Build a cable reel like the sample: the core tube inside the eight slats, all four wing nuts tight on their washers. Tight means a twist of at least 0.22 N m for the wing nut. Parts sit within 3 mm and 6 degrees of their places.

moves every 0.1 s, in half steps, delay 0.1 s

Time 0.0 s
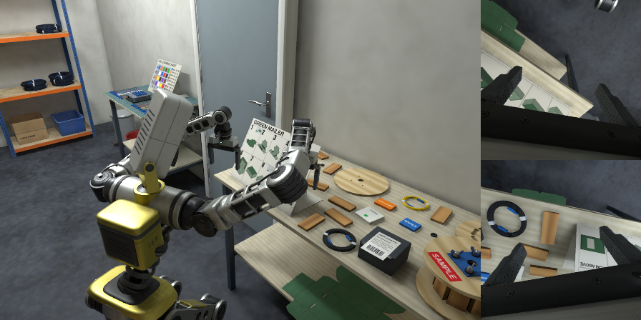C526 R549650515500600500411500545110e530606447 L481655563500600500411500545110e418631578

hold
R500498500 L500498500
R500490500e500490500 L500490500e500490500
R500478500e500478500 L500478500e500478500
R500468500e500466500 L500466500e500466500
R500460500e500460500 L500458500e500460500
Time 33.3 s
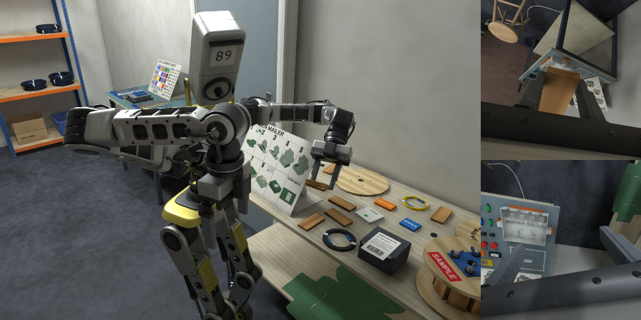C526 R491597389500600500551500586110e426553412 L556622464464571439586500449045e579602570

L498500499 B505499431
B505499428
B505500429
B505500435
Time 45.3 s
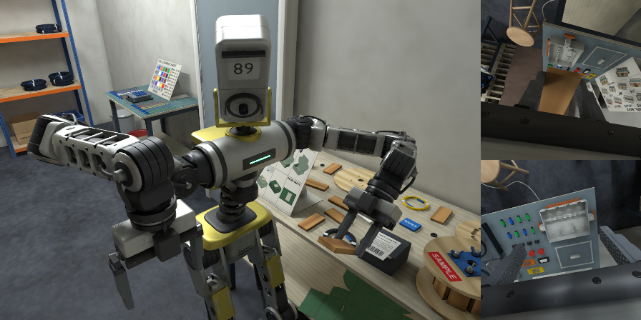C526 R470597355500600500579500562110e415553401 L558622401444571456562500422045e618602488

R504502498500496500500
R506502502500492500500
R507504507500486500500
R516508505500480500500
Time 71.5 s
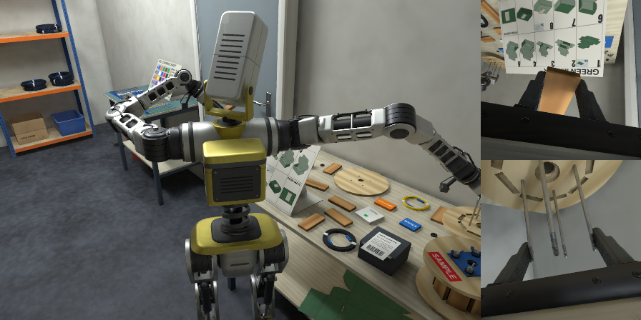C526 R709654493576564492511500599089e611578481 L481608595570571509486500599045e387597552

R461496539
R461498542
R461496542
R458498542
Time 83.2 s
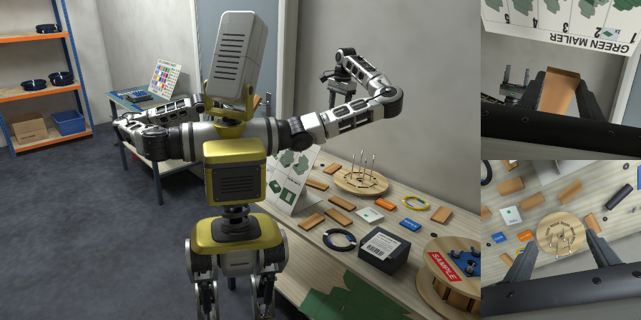C526 R593603582498600499452500588072e616574516 L508609586585536538460499591045e391607554

R380460513491484511497 L546512487507490485500
R419474500494492513500 L549510487509490487500
R430474498495494511500 L549506487509490487500
R427472498496494509500 L545508489509490487500
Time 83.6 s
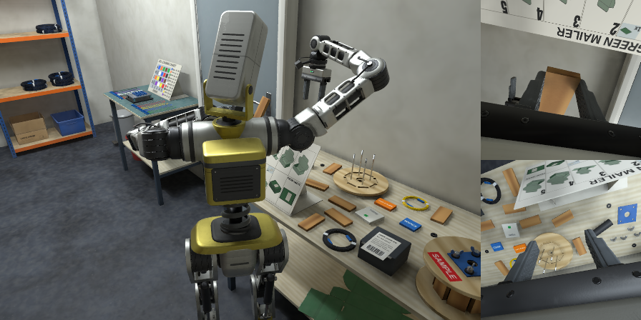C526 R569594585491599493443501582069e605555525 L518611583585525546453499588045e401620558

R427472498495494508497 L544510490509490487500
R434476495495496508500 L545510489509488487500
R438482493496496509500 L546510487509488487500
R445492489497496508500 L545510486509490487500e560552484
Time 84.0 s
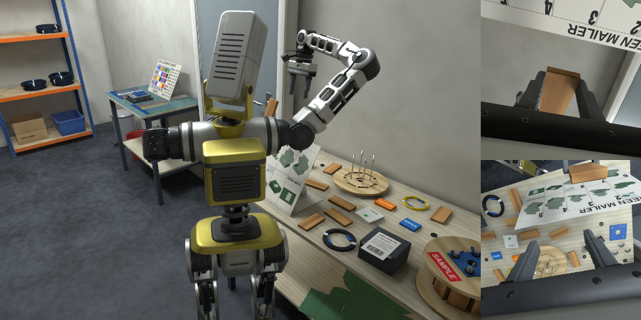C526 R554589585486598488440501580066e597548529 L528613581583514554446499584045e414633557

R454502482e496498509 L543510485508490488500
R465510480499498502500e506510509 L539508487507492490500
R474512481e507510504 L534506488507492490500
R483510486 L524504492504494493500
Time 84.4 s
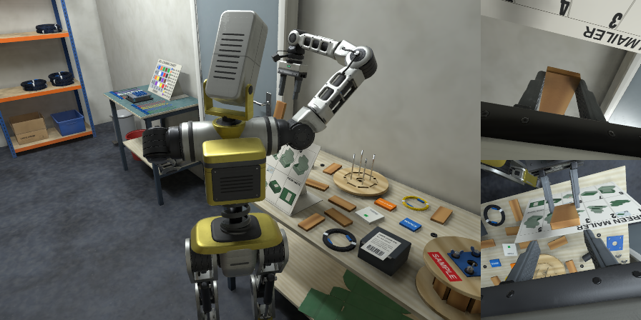C526 R545589581484598487438500578066e596547531 L537615578580504560440499580045e427644553

R488506492 L513504494502496497500
R495504497 L506502499501500498500
hold
hold
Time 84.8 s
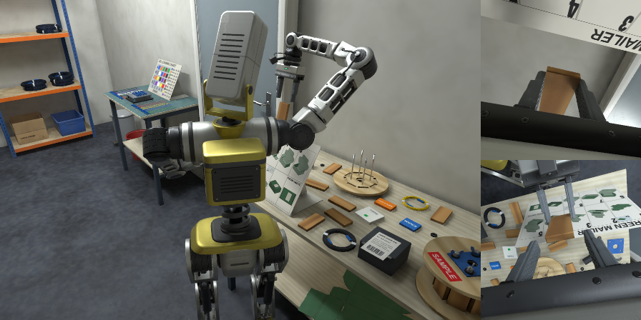C526 R543591580484598487438500578066e596548531 L539616577579500562438500579045e432648551

R500500500500500500503
R500502500
R500506500500500500494
R498514499
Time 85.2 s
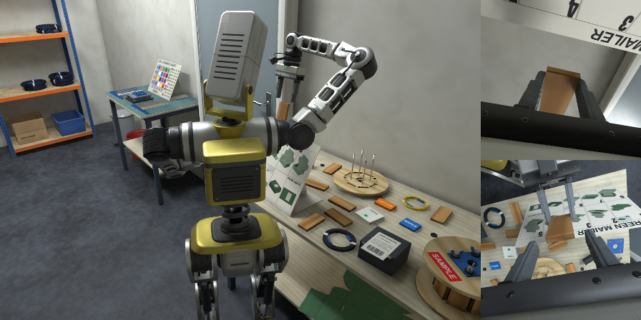C526 R543591580484598487438500578069e596548531 L539616577579500561439500579045e432648551

R498520496500500500497
R496524495
R497524498
R497524498
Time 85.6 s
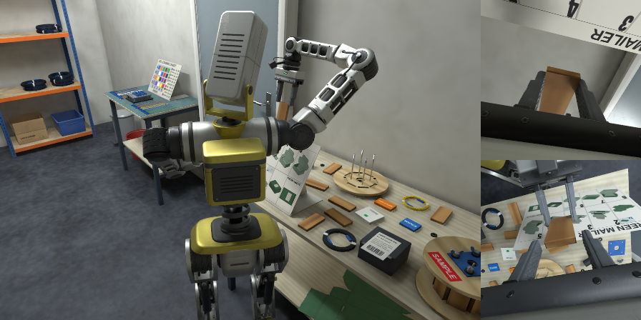C526 R542595579484598487438500578061e597549531 L539616577579500561439499579045e432647551

R497520498500500500497
R498514499
R500508500
hold
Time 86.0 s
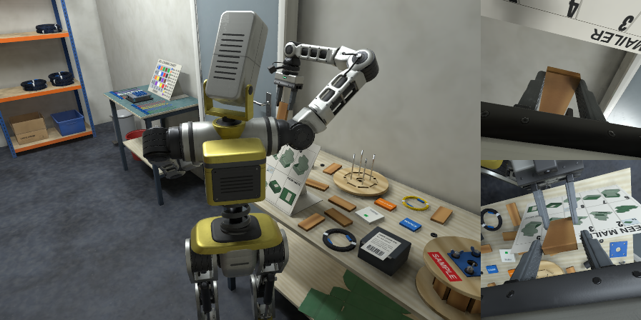C526 R541599579484598487438500578058e598550532 L539616577579500561439499579045e432647551

R500500500
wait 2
R500500500500500500460
R500500500500500500460
R500500500500500500460
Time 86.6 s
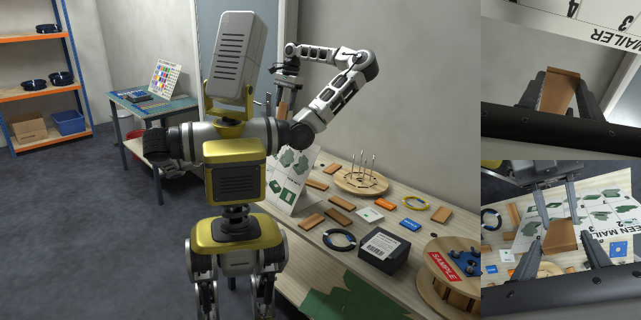C526 R541599579484598487438500578048e598550532 L539616577579500561439500579045e432647551

R500500500500500500490
R500500500500500500490
R500500500500500500490
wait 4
L500500500500500500520
hold
hold
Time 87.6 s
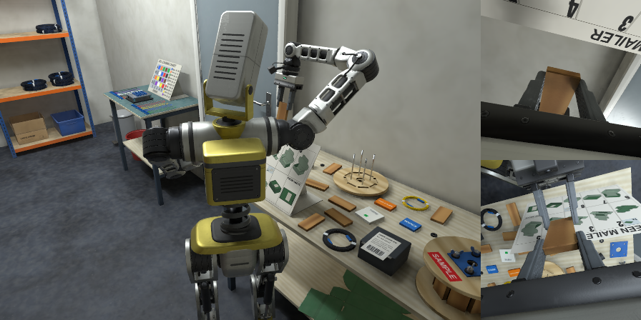C526 R542599579484598487438500578045e598550532 L539616577579500562438500579052e432648551

L500500500
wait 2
R505498503
R510494507
R519490515
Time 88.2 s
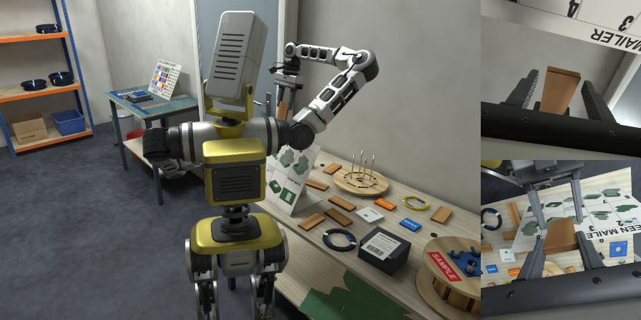C526 R542599579484598487438500578045e598550532 L539616577579500562438500579065e432648551

R527488520
R541488524501498498500 L500500500
R551490528502496497500
R560494529506494494500
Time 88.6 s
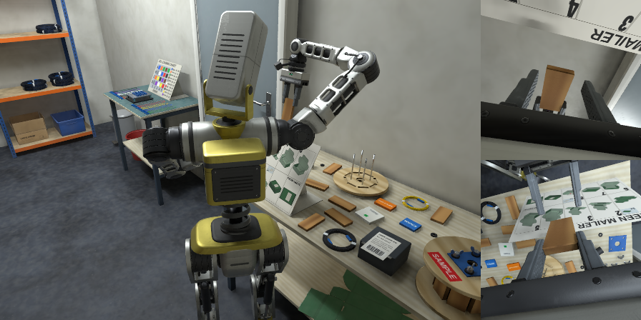C526 R549597584484598487437500578045e599551532 L539616577579500562438500579065e432648551

R566500526508492491500
R573506523509490489500
R577510521510488488500
R577510524510486488500
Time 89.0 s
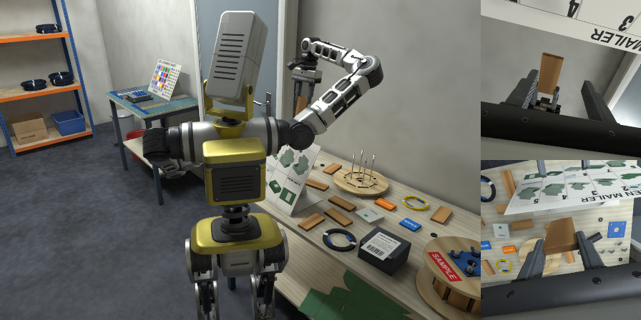C526 R564597589491599492432500574045e602554531 L539616577579500562438500579065e432648551

R575508524509486489500
R573512523508486491500
R572520521507484493500
R570528517505480496500
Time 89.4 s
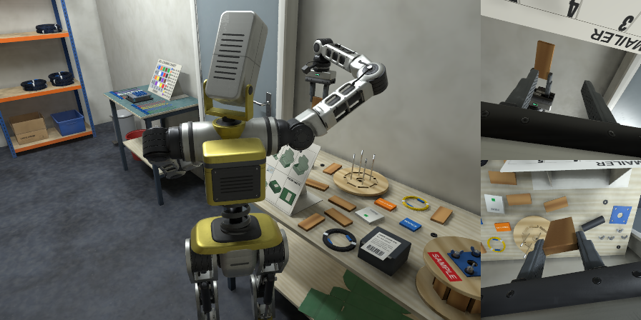C526 R580600594499600498425500566045e606560529 L539616577579500562438500579065e432648551

R570534517502480497500
R567538517501480498500
R567542517500478500500
R567544515500478500500
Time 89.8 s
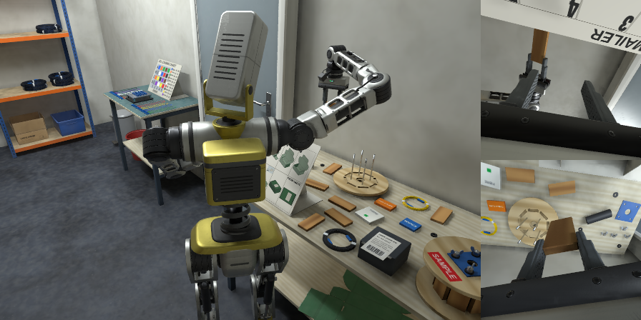C526 R595607597500600500416500554045e611567529 L539616577579500562438500579065e432648551

R567542515500478500500
R566540516501478498500
R565538518501478498500
R566538519501478498500
